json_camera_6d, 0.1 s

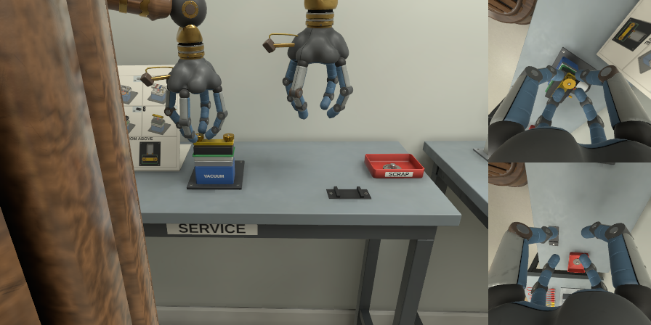R 166 -132 885, 2 90 43, 67 -33 66, 70, tips 0 -45 179, 44 0 179, 0 45 179, -45 0 179. L -115 -77 927, 2 90 43, -97 -9 24, 39, tips 0 29 179, 29 0 179, 0 -29 179, -29 0 179. Base. Camera 465, -2 -90 -43
{"right": {"position": [0.166, -0.132, 0.885], "rotation": [-0.744, -0.271, 0.611, 0.668, -0.334, 0.665], "gripper": 0.070, "thumb": [0.000, -0.045, 0.179], "index": [0.044, 0.000, 0.179], "middle": [0.000, 0.045, 0.179], "ring": [-0.045, 0.000, 0.179]}, "left": {"position": [-0.115, -0.077, 0.927], "rotation": [-0.255, 0.421, -0.871, -0.967, -0.092, 0.239], "gripper": 0.039, "thumb": [0.000, 0.029, 0.179], "index": [0.029, 0.000, 0.179], "middle": [0.000, -0.029, 0.179], "ring": [-0.029, 0.000, 0.179]}, "base": [0.000, 0.000, 0.000]}

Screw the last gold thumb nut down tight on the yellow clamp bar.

{"right": {"position": [0.166, -0.131, 0.885], "rotation": [-0.744, -0.271, 0.611, 0.668, -0.334, 0.665], "gripper": 0.069, "thumb": [0.000, -0.045, 0.179], "index": [0.044, 0.000, 0.179], "middle": [0.000, 0.044, 0.179], "ring": [-0.044, 0.001, 0.179]}, "left": {"position": [-0.115, -0.076, 0.927], "rotation": [0.151, 0.421, -0.895, -0.988, 0.082, -0.129], "gripper": 0.039, "thumb": [0.000, 0.029, 0.178], "index": [0.029, 0.000, 0.178], "middle": [0.000, -0.029, 0.179], "ring": [-0.029, 0.000, 0.178]}, "base": [0.000, 0.000, 0.000]}
